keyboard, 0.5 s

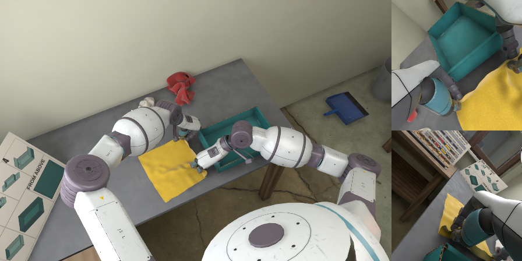R -18 1224 559, -27 96 10, -88 -21 -42, 0, tips 21 50 153, 30 67 155, 6 66 154. L -91 1225 711, -27 96 2, -88 -24 -41, 0, tips 19 -50 153, 30 -65 154, 6 -66 154. Base. Camera 2007, -3 85 52, 100 4 0

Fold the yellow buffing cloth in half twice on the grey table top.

R> d15 r34 w3 k1 e3 j1 z11 thumb -1 -8 0 index 0 6 -1 middle 0 8 0 L> d3 r33 w2 i1 q3 l2 z11 thumb -1 7 0 index 0 -5 0 middle 0 -8 1
